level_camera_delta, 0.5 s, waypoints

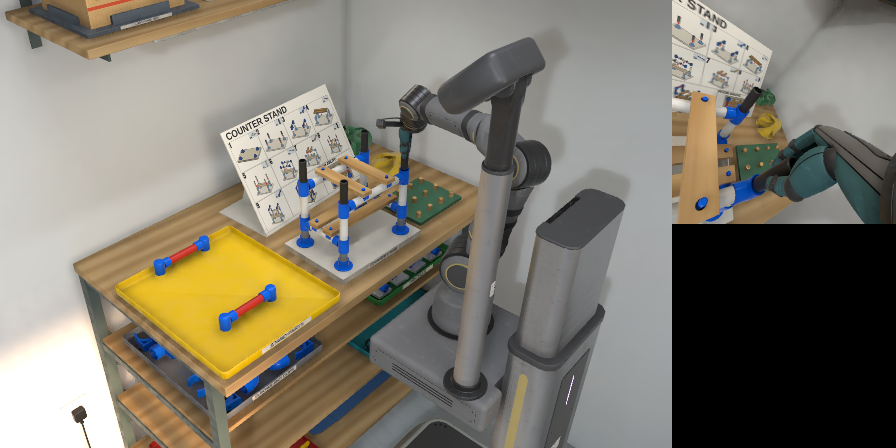R 170 836 1540, -4 100 4, 10 -3 99, 12, tips 13 26 105, 18 50 106, 4 51 105. Base. Camera 1097, 0 57 82, 100 0 0

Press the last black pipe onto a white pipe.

R500516499500500501488t501508498i499493498m500498499 B500499500
